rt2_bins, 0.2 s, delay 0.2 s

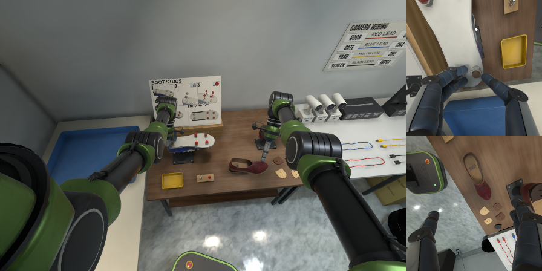R 673 -115 1064, 0 0 -100, 100 0 0, 126, tips 0 -75 146, 12 74 147, -12 74 147. L 630 356 969, 8 0 -100, -99 -7 -8, 24, tips 0 21 146, 12 -20 147, -12 -18 146. Base. Camera 109 22 1817, 58 17 -80, 28 -96 0

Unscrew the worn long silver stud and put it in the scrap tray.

0 128 128 128 128 128 128 0 128 128 128 128 128 128 128 128 128 127 127 128 129 129 42 205 128 128 128 128 128 128 128 127 128 128 128 128
